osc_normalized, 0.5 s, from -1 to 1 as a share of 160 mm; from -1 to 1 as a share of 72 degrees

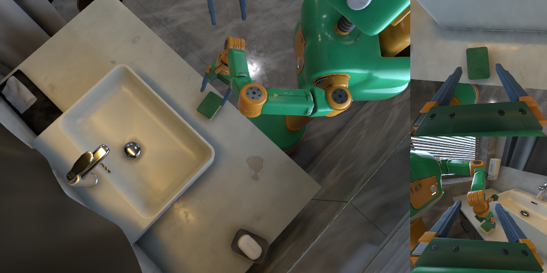R 347 -91 305, -14 97 -17, 99 14 -2, 80. L 392 75 79, 27 38 -88, 80 -59 -1, 80. Camera 414 422 1109, 1 -19 -98, -100 1 -1

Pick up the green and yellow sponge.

[0.000, 0.000, 0.000, 0.000, 0.000, 0.000, -1.00, 0.050, 0.083, -0.271, 0.000, 0.000, 0.000, -0.99]
